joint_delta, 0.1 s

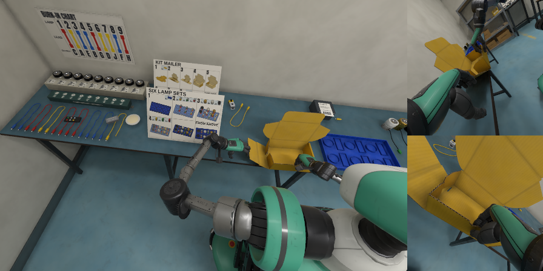R joints 28 42 -57 121 10 -76 61, 422 -95 852, 3 0 -100, 100 6 3, 0, tips 13 41 124, 18 53 125, 3 54 125, -12 55 121, -29 54 109. L joints 25 62 -39 94 121 -54 -81, 434 218 872, 8 -33 -94, -22 91 -34, 67, tips 15 -5 125, 21 -87 126, 4 -88 125, -12 -89 121, -27 -91 109. Torso joints 314. Base. Camera -83 385 1746, 58 4 -82, 13 -99 5

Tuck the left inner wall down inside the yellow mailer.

R509485499485496486511501t506534482i502484493m501491495r500498499l501498499 L528473491473481485510501t500500500i500499500m501498500r500500500l500500500 B500500500
